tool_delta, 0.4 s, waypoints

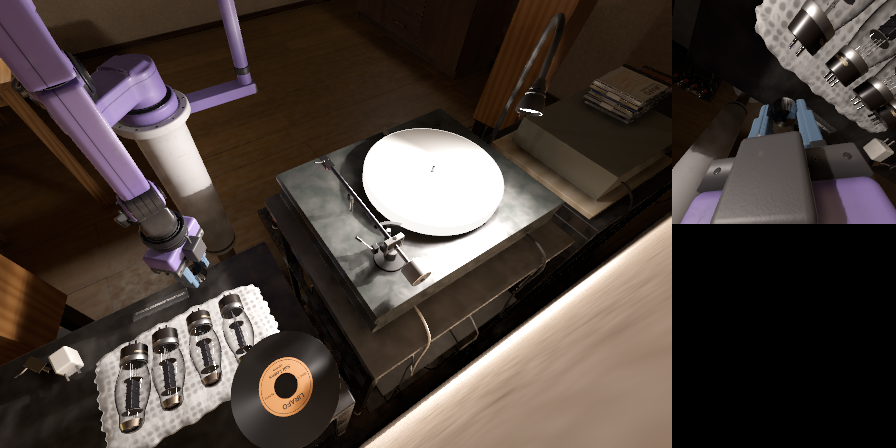R -277 568 298, 0 100 0, -19 0 -98, 36. Camera 633, 0 81 59, 100 0 0

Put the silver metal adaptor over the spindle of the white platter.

R591439398501500494492
